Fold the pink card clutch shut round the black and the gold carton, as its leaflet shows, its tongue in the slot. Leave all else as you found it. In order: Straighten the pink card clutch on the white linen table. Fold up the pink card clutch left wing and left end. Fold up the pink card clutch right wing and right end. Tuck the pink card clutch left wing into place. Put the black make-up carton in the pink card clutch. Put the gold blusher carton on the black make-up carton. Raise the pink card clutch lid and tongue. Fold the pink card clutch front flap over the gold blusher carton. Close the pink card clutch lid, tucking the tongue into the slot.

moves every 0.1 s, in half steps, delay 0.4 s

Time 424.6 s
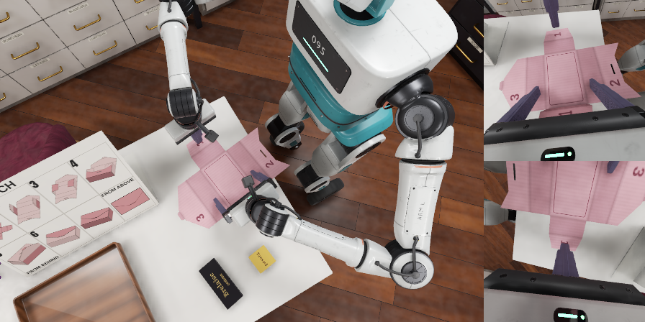C573 R457729337496600506421500438000e451661407 L486736300464581546579500561128e581683247

R484544520
R494538506501500502500
R501522494
R506508491
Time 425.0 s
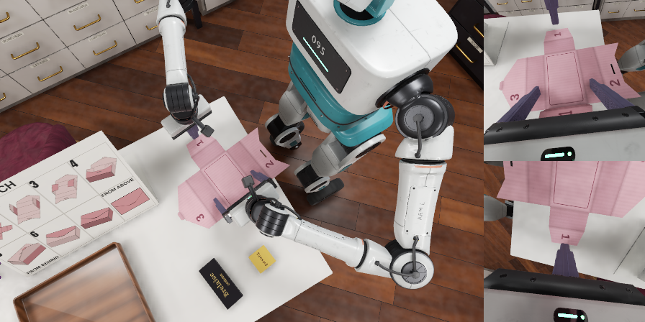C573 R452733343495600506421500438000e451663414 L486736300464581546579500561128e581683247

R509508487
R511508484
hold
hold
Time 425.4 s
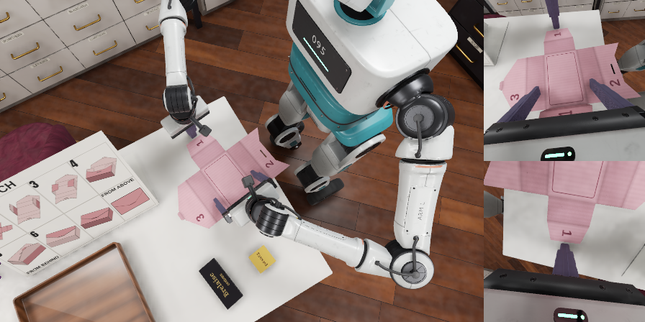C573 R451738345494600507421500438000e451665415 L486736300464582546579500561128e581683247

hold
hold
hold
hold
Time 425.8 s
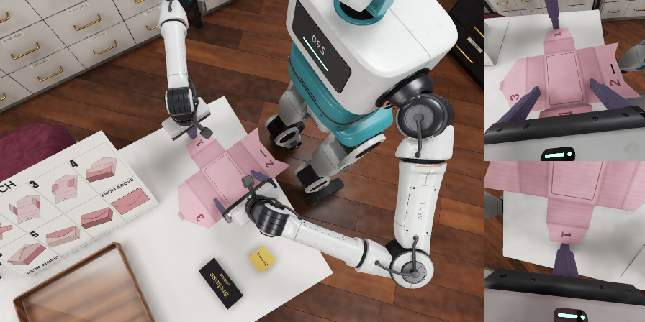C573 R451738344493599508421500439000e451665413 L486736300465582546579500561128e581683247

hold
R506504491
R506502491
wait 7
R506498491
R506496491
R506494491
R506494491
R506492491
R508492490
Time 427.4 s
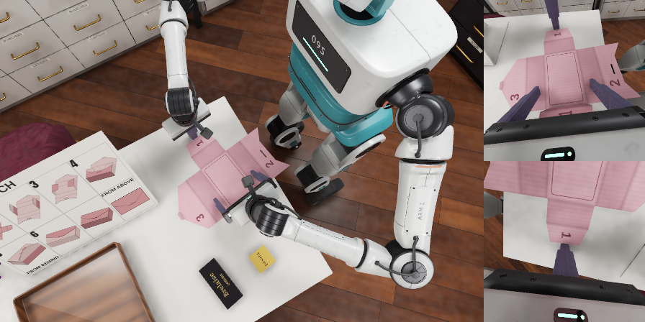C573 R452738344493599508421500439000e451664413 L486736300465582546579500561128e581683247

R506494491
hold
hold
hold
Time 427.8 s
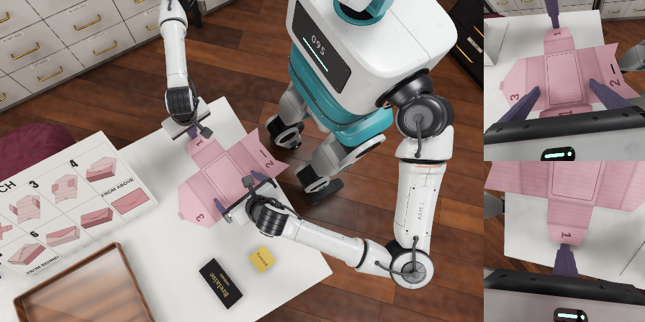C573 R452737344493599508421500439000e451664413 L486736300465582546579500561128e581683247

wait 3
R508492490
R510486489
R510482486
R513482483
R514480481
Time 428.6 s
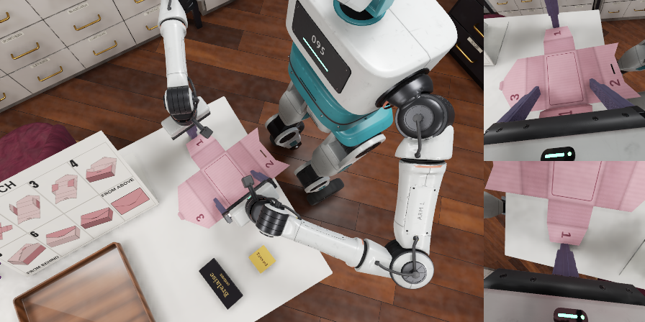C573 R452736344493599508421500439000e451664413 L486736300465582546579500561128e581683247

R514480481
R516484480
R515488479
R515494479498500497500
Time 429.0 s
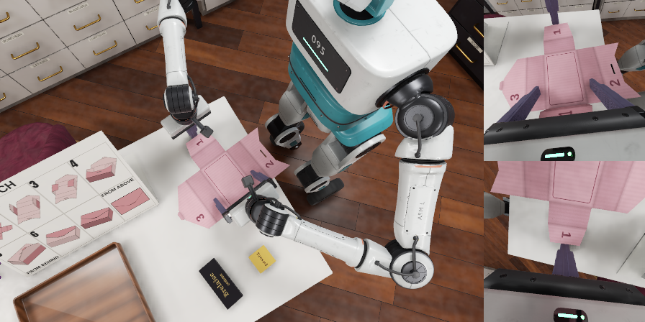C573 R453732342494599508421500438000e451662411 L486736300465582546579500561128e581683247

R513500480495500496500
R515506479491500494500
R517508478488500489500
R517510478484500486500
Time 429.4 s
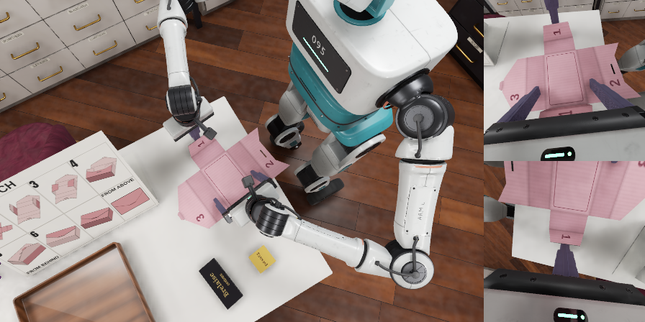C573 R456729338494600507421500438000e451661408 L486736300464581546579500561128e581683247

R517512478483500487500
R517518478485500488500
R513520483489500490500
R491508508497500499500
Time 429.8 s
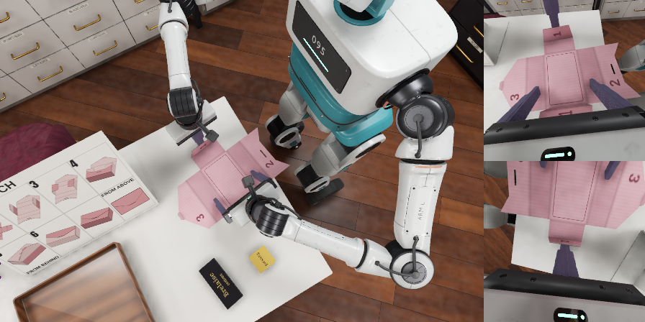C573 R459730334501600500421500438000e452663409 L486736300464581546579500561128e581683247

R472496534506500506500
R470508535514500510500
R479528523516500511500
R493530507510500508500
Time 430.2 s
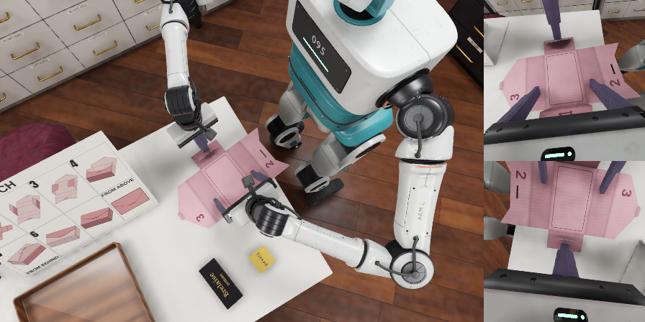C573 R462733330508599490421500438000e452667412 L486736300464581546579500561128e581683247

R502522496
R508514490
R510508486
R507504489
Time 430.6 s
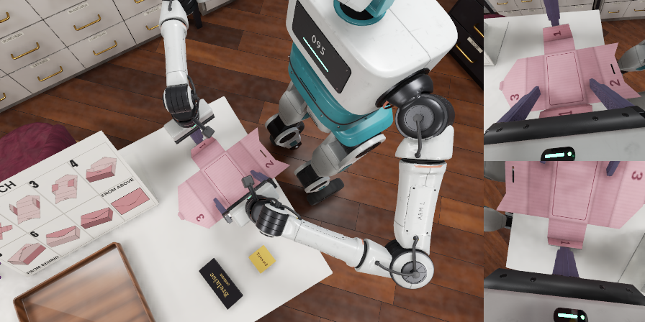C573 R457735336501600498421500438000e452666412 L486736300464581546579500561128e581683247

hold
R505500492
R505494492499500498500
R506486491498500497500
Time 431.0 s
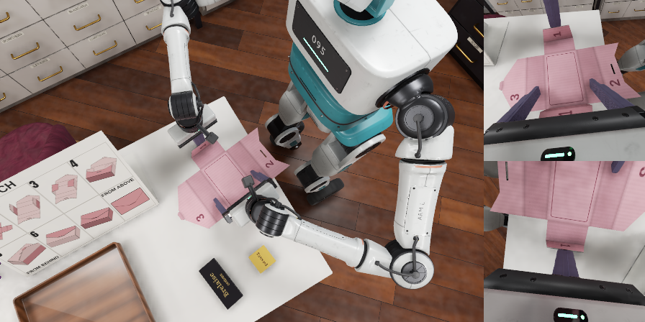C573 R458738335499600500421499438000e452667410 L486736300464582546579500561128e581683247

R507480489495500496500
R510476486492498495500
R512474485491498494500
hold
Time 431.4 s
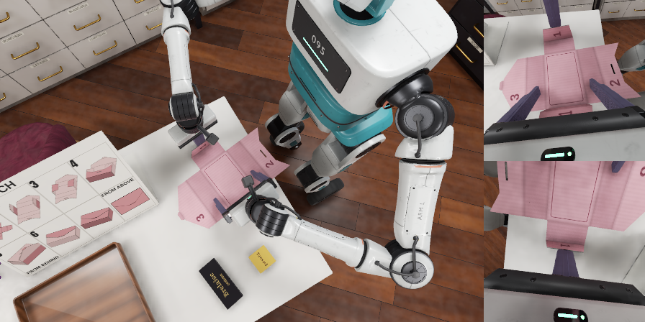C573 R458737335499600501421500439000e452666409 L486736300465582546579500561128e581683247

R501496497498500497500
R499500498
R499500498
hold
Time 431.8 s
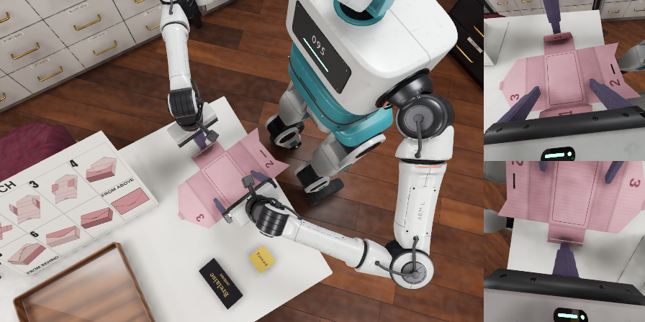C573 R460732333502600496422499438000e452665410 L486736300464581546579500561128e581683247

R497504502
R486516516505500504500
R480528524508500505500
R488532515505500504500
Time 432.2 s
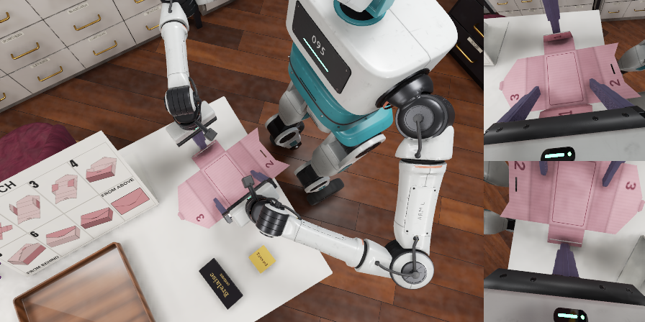C573 R460732333503600496422500438000e452665410 L486736300464581546579500561128e581683247

R497528499
R506518491
R508508490
R506506491
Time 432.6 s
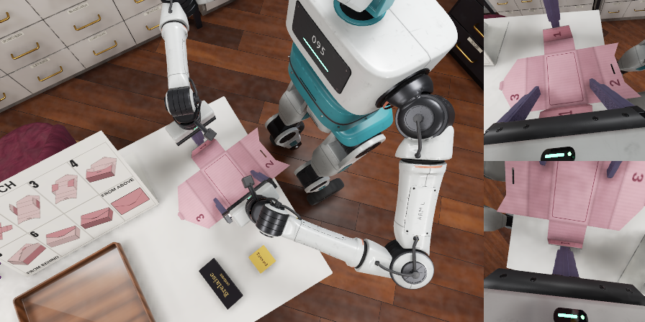C573 R458736336501600499422500438000e452666412 L486736300464581546579500561128e581683247

R506506491
hold
hold
hold
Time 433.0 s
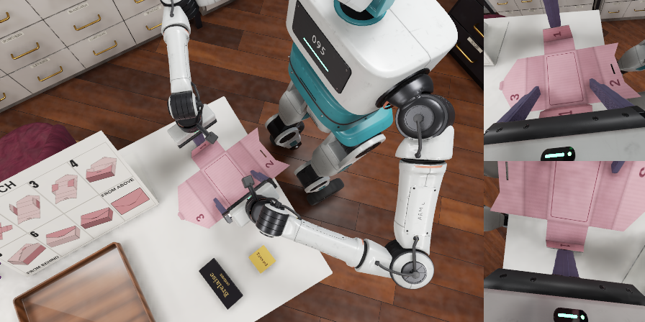C573 R458738335500600500421500438000e452667410 L486736300464582546579500561128e581683247

hold
hold
hold
hold
R506504491
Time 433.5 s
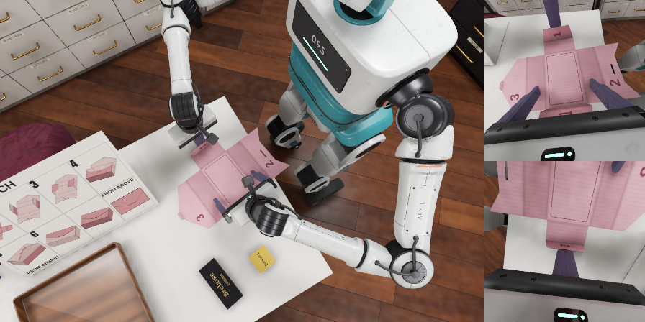C573 R458738335499600500421500438000e452667409 L486736300465582546579500561128e581683247

R506500491
R506498491
R506496491
R506494491
R506492491
R508490490
R508488490
R507486489
R509488487
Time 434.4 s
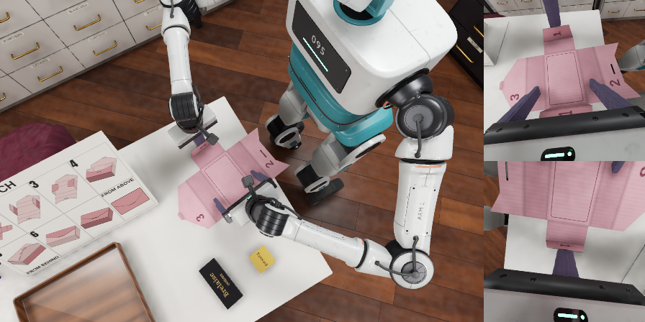C573 R458737335499600501421500438000e452666409 L486736300465582546579500561128e581683247

R507492489
hold
hold
R506500491
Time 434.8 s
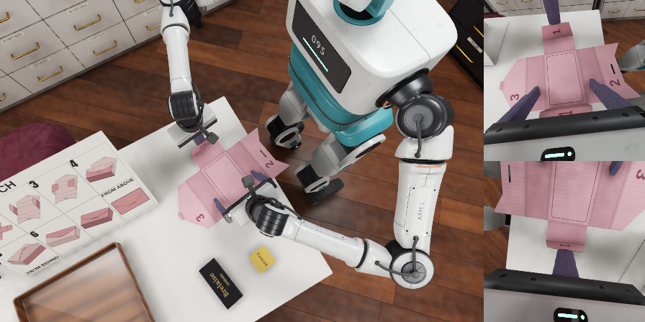C573 R459735335499600501421500438000e452665409 L486736300465582546579500561128e581683247

R508498490
R510492489
R512486485495500496500
R516480480490500492500
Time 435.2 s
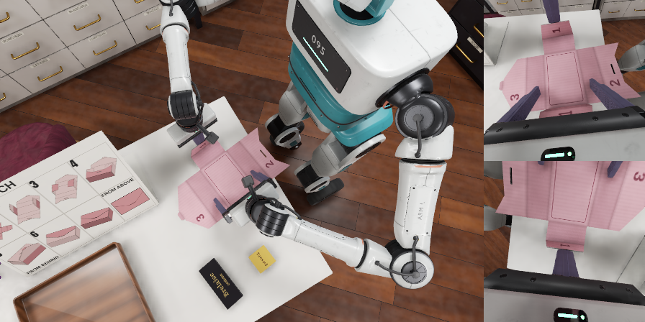C573 R459734335499600501421500438000e452665409 L486736300465582546579500561128e581683247

R520480476486500490500
R524484471484498486500
R525490468480498484500
R525496468480500484500
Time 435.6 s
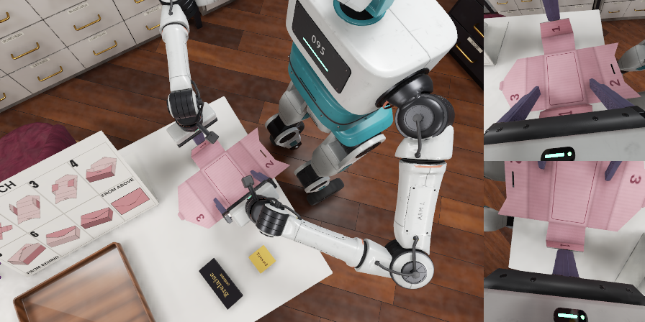C573 R460731333501600498421500439000e452664409 L486736300465582546579500561128e581683247

R527504469480500484500
R531516464483500485500
R534528460487500487500
R531544464498500497500
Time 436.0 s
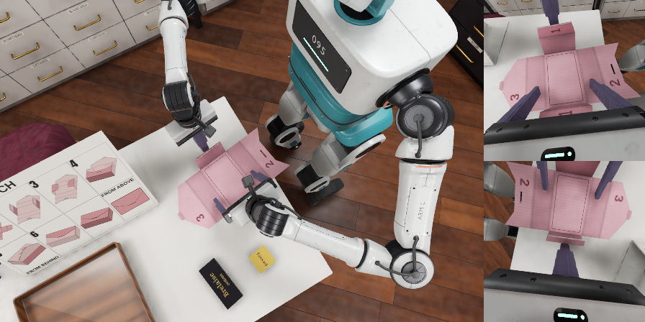C573 R463727329509599487421499438000e452665411 L486736300464582546579500561128e581683247

R526550470508500505500
R518536477509500506500
R509524487508500505500
R501514494
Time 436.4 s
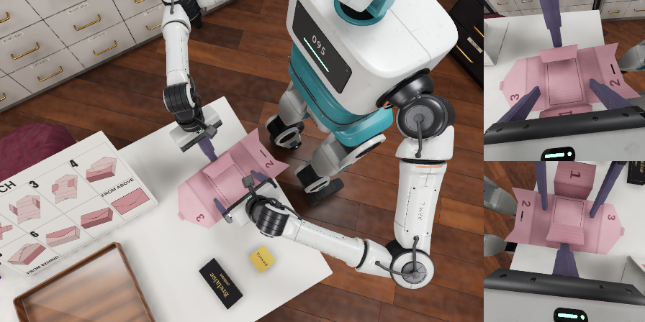C573 R470730321518596477421500438000e453669412 L486736300464581546579500561128e581683247

R497502499498500501540
R481486519489500493540
R466468540480500484540
R462464548476500480540
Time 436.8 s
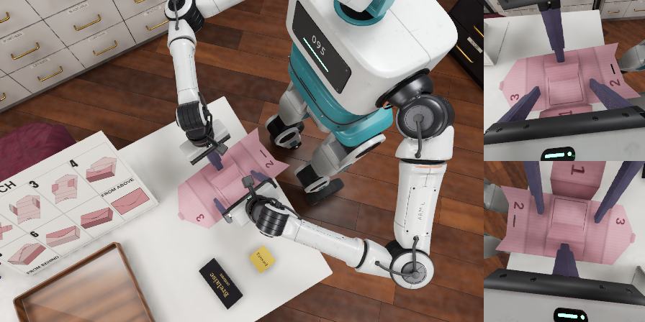C573 R473737317514597483421500438000e455671403 L486736300464582546579500561128e581683247

R465470541477500482540
R473480529479500482540
R483486518483500485540 L501510502
R491494508489500490540 L502496499
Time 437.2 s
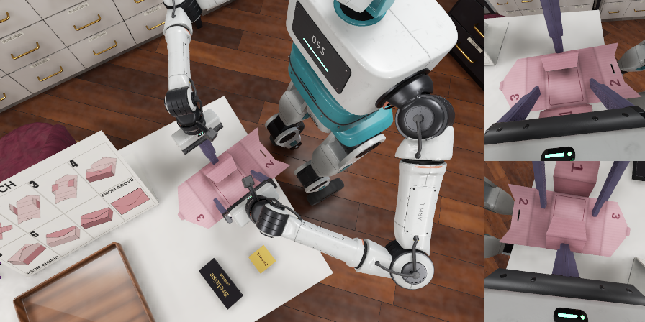C573 R469732322521594473421499438010e453672413 L486736300464582546579500561128e581683247

R497498502494500494540 L506478494
R502500499499500498528 L518462477502498503500
R506502494 L534460457506498506500
R514504484 L546460445510500508500
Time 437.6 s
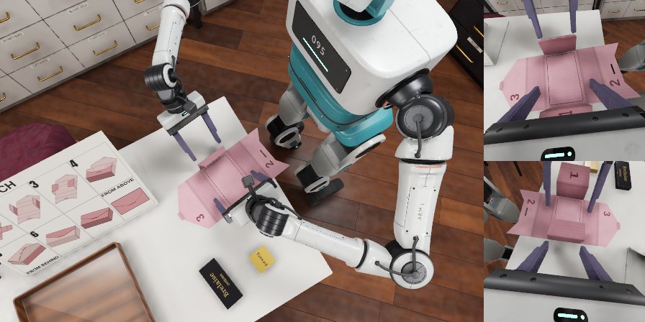C573 R464728328531586460421500438090e454674429 L486736300465582546579500561128e581683247

R518506477504500502500 L550460440514502510460
R530508465 L546464442514502510460
R542508450502500503460 L539472449513500509460
R549508436 L525482465509500506500
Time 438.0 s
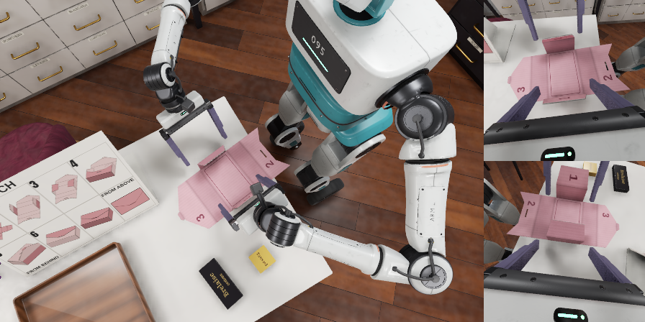C573 R465728326532585458421500438128e454675429 L492728292461579548578500562128e592676244

R556506427501500502500e505500426 L514492481505500504460
R559506425e510500423 L505498492501500502460
R560508427e517504426 L501500497500500500460
R553508434 L500500500500500500460
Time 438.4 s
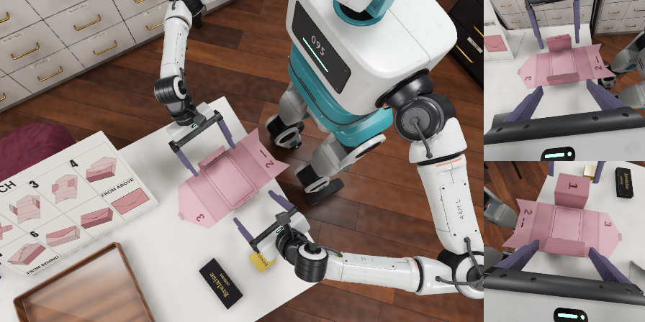C573 R473730316531587460421500438128e454676418 L501721281457571555579500562090e605667243

R543508444 L501502502500500500460
R529508463 L501502502500500500460
R518506479 L500500500500500500460
R508504490 L500500500500500500460
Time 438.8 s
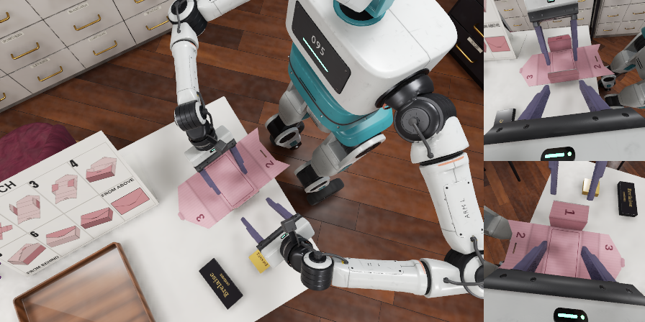C573 R485731302531587461421500438088e456676405 L501721280456571555579501562065e606666243

L500500500500500500475
hold
hold
hold
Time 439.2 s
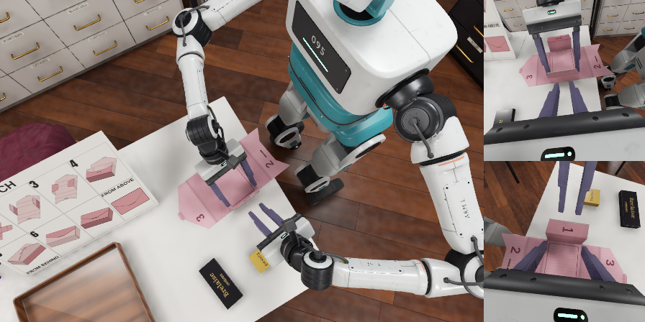C573 R490732294531587461421500438088e459677396 L501721281456570555579501562014e606666244

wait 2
R505508497
R509514492
R508516490
R504514495 L497500502
R502516499 L487496513
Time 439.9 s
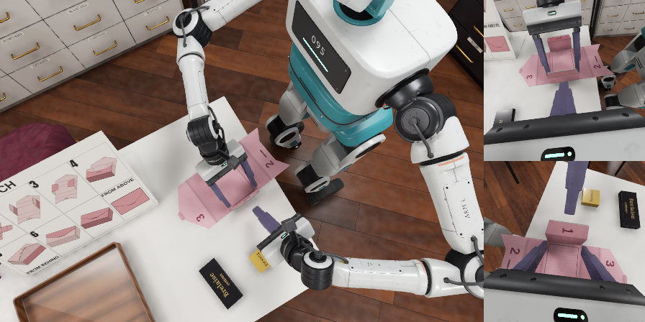C573 R490733294531587461421500438088e460677395 L501721281456570556579501562000e606666244

R502516499 L482494523
R500512500 L486494519
L493498507
L489496512
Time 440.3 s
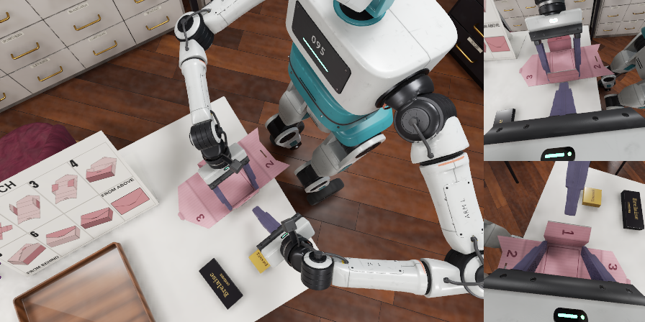C573 R492736293531587461421500438088e461678394 L501721281456570556579501562000e606666244

L481494522
L477496527
L477498527
L479504527e476512499
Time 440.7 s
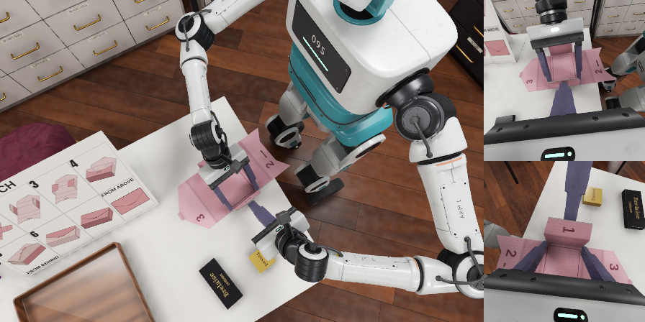C573 R492736293531586460421500438088e461679394 L498720284456571555579501562000e603669243

L479508527e476510499
R503512501 L479510523
L483512518
L488518515
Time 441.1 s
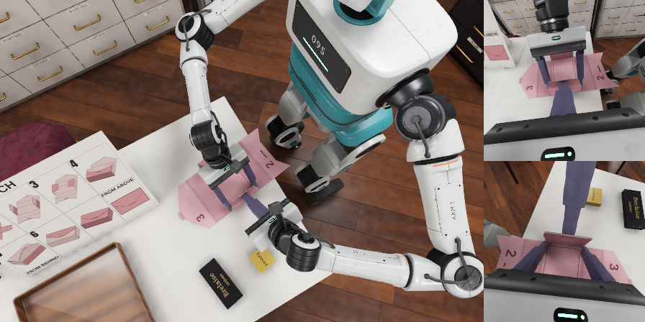C573 R492736293531586460421500438088e461679394 L494719290456571555579501562000e598672243

L490522511
L494524506
L498524501
L500522500501500497500
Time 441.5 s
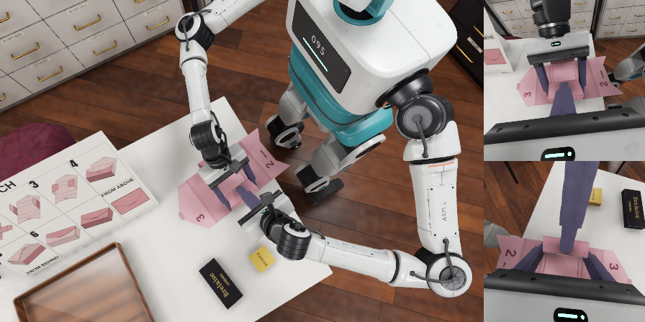C573 R491736293531587460421500438088e461679394 L490721295456571555579501562000e593675244

L506516494
L512488485
L521456473
L529448460
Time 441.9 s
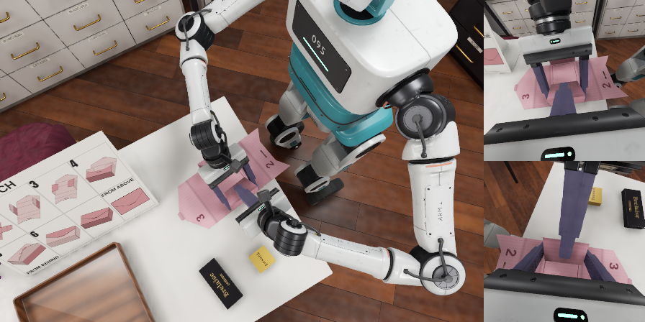C573 R491737293530587460421499438088e461679394 L488724297455570556579501562000e592677244

L535458454
L529472463
L518486477
L507494489
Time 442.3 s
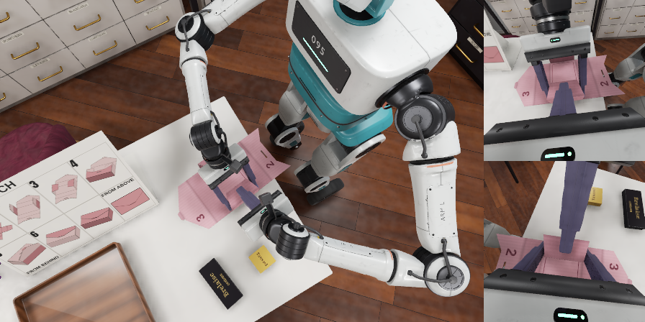C573 R491737293531587461421500438088e461679394 L492720293456571555578500562000e597672243

L501500494
hold
hold
hold
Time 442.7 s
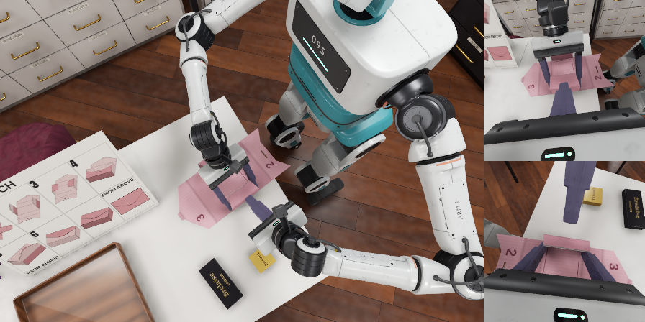C573 R492737293531587461421500438088e461679394 L497714286456571556579500562000e601668243

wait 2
R498500504 L493500485
R495486508 L485498469
R490464511 L478494455497500499500
R488442515499500498500 L476494447495500496540
R484422520 L472494437492498495540
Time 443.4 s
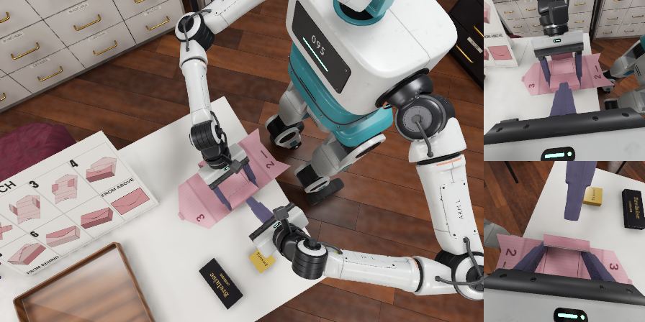C573 R492736293531587461421500438088e461679394 L497714286456571556579500562000e601668243

R481412526499500498500 L472496433490498492540
R468416539 L471494431490498492540
R455432557499500498500 L468496430490498492540
R443458571 L468498430487498491540
